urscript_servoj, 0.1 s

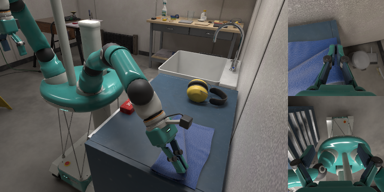R joints -51 30 69 -13 97 51, 366 67 228, 0 0 -100, 0 -100 0, 96. L joints 49 40 44 -38 46 40, 434 822 59, 15 64 -75, 97 -22 1, 4. Torso joints 537. Camera 776 876 491, -76 -38 -53, -46 89 2
servoj([-0.8899, 0.5198, 1.2098, -0.2186, 1.6850, 0.8941]) # right
rq_move(0) # right
servoj([0.8631, 0.6916, 0.7617, -0.6607, 0.8087, 0.6904]) # left
rq_move(245) # left
set_torso([0.537])

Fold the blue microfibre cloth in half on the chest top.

servoj([0.8711, 0.7103, 0.7727, -0.6685, 0.7793, 0.6969]) # left
rq_move(175) # left
